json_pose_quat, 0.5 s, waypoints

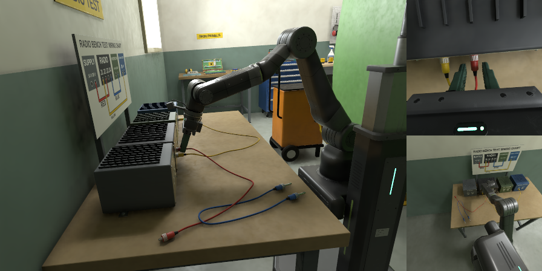R 39 652 59, 0 34 -94, 100 -1 -1, 29. Base. Camera -857 632 414, 94 -6 -33, -9 -99 -6
{"arm": {"position": [0.039, 0.652, 0.059], "rotation": [0.123, -0.700, -0.693, -0.120], "gripper": 0.029}, "base": [0.000, 0.000, 0.000]}

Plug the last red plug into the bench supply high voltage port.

{"arm": {"position": [0.039, 0.642, 0.079], "rotation": [0.125, -0.694, -0.698, -0.121], "gripper": 0.028}}
